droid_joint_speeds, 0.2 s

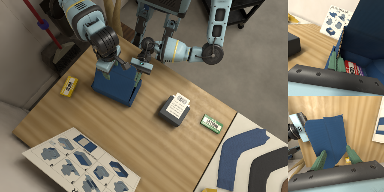R joints 104 9 -82 73 83 -95 -27, 544 -19 1035, 5 0 -100, 100 -1 5, 63. L joints 60 25 -88 105 -33 -85 99, 520 78 901, 97 6 -22, 8 -99 8, 2. Torso joints 480. Base. Camera 803 209 1766, -27 -7 -96, -39 92 4

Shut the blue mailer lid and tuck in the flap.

[-0.07, 0.09, -0.01, 0.26, -0.01, 0.00, 0.17, 0.43, 0.00, 0.00, 0.00, 0.00, 0.00, 0.00, 0.00, 0.97, 0.001, 0.000, 0.000, 0.00]
